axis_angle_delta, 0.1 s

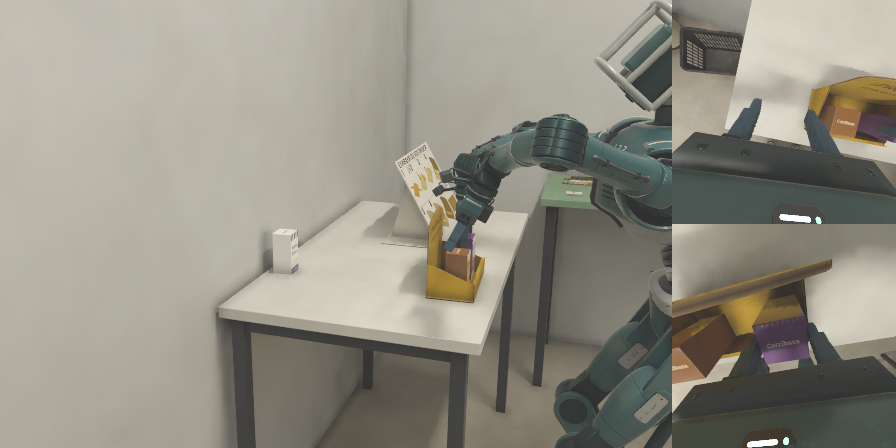R 462 -114 100, 0 0 -100, -3 -100 0, 60. L 468 161 183, 43 -1 -90, -3 -100 0, 61. Base. Camera 301 1682 647, 27 -92 -27, -96 -28 -1

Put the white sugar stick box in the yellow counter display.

right position: 0.1 0.1 2.6; rotation: -0.67 -0.72 0.19 0.1
left position: 0.0 0.0 0.0
base: 0.0 0.0 0.0
